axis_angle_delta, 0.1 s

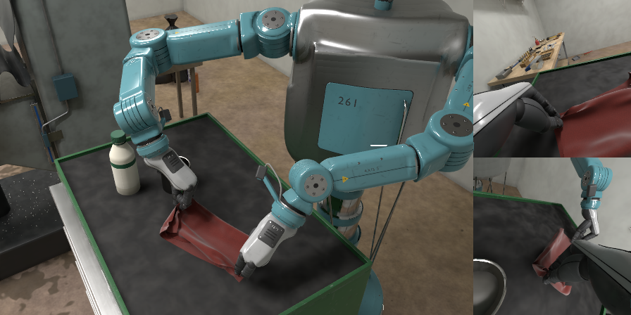R 425 -376 46, -5 -14 -99, 37 92 -15, 0, tips 15 43 126, 17 57 127, 6 45 69. L 544 -209 16, -8 -34 -94, -97 25 -1, 0, tips 17 -39 126, 19 -52 126, 7 -45 63. Camera 1059 -100 687, -78 -18 -61, -23 97 0

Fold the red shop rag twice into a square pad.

right position: 0.1 0.3 1.4; rotation: -0.85 0.53 0.00 1.4; gripper: 0.0; thumb: 0.1 1.8 -0.6; index: 0.2 -1.8 -0.6; middle: 0.0 0.0 -0.2
left position: 0.0 0.0 -0.2; rotation: 0.95 -0.13 0.29 0.1; thumb: -0.1 -1.5 -0.5; index: 0.1 1.4 -0.5; middle: 0.0 0.0 0.0
